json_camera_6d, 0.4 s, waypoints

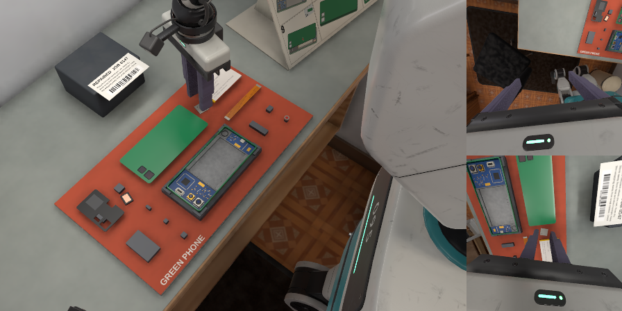R -64 -112 836, -2 51 86, -60 -69 40, 30. L -144 246 402, -2 51 86, 37 -79 48, 128. Camera 709, 2 -51 -86
{"right": {"position": [-0.064, -0.112, 0.836], "rotation": [-0.798, 0.509, -0.323, -0.603, -0.691, 0.398], "gripper": 0.030}, "left": {"position": [-0.144, 0.246, 0.402], "rotation": [-0.929, -0.328, 0.173, 0.370, -0.795, 0.481], "gripper": 0.128}}

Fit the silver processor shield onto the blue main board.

{"right": {"position": [-0.064, -0.098, 0.858], "rotation": [-0.797, 0.510, -0.323, -0.603, -0.691, 0.398], "gripper": 0.030}, "left": {"position": [-0.143, 0.246, 0.402], "rotation": [-0.929, -0.327, 0.172, 0.369, -0.795, 0.481], "gripper": 0.128}}
